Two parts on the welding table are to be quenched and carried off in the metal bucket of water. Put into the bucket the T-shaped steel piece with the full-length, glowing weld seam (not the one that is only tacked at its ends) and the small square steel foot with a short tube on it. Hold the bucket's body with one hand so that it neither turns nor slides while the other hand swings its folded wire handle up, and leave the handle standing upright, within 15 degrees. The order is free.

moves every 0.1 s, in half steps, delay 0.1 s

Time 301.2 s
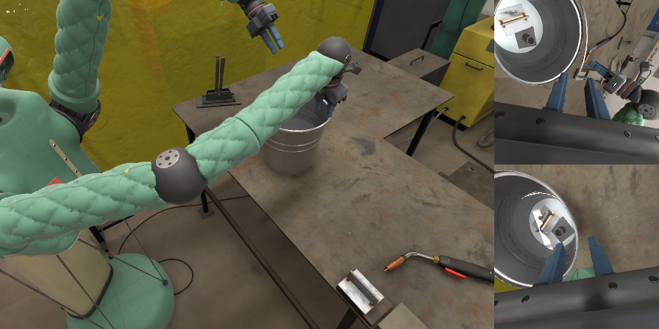C546 R561646450507598520556512418034e462615356 L527616495553570452552429453025e420536428

hold
R496496499
hold
hold
hold
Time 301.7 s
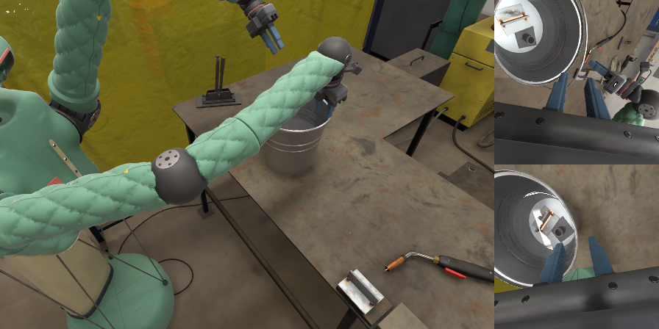C546 R561646450507598520556512418034e462615356 L527616495553570452552429453025e420536428

hold
hold
hold
hold
hold
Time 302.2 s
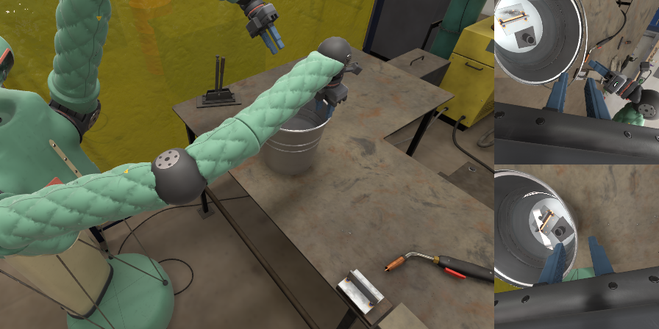C546 R561646450507598520556512418034e462615356 L527616495553570452552429453025e420536428

hold
hold
hold
hold
hold
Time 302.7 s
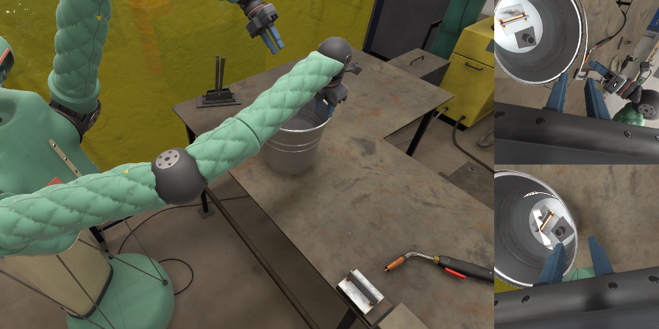C546 R561646450507598520556512418034e462615356 L527616495553570452552429453025e420536428

done
